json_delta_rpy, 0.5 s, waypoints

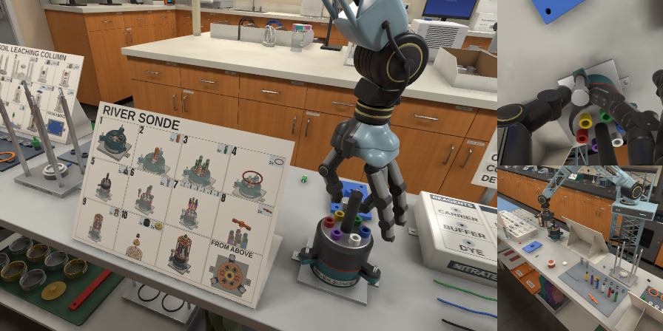R 496 -585 128, 0 0 -100, -64 -77 0, 19, tips 0 -22 175, 30 97 175, 0 20 177, -30 99 175. Base. Camera 3 -413 480, 86 6 -51, 11 -99 6

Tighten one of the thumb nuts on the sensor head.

{"arm": {"position": {"x": -0.1, "y": 0.6, "z": 0.8}, "rotation": {"roll": -0.1, "pitch": 0.1, "yaw": -1.3}, "grip": 0.14, "thumb": {"thumb_x": 0.0, "thumb_y": -0.9, "thumb_z": 0.0}, "index": {"index_x": 0.0, "index_y": -2.6, "index_z": 0.9}, "middle": {"middle_x": 0.0, "middle_y": 1.3, "middle_z": 0.1}, "ring": {"ring_x": 0.0, "ring_y": -0.3, "ring_z": 0.2}}, "base": {"forward": 0.1, "left": 0.0, "turn_left": 0.0}}
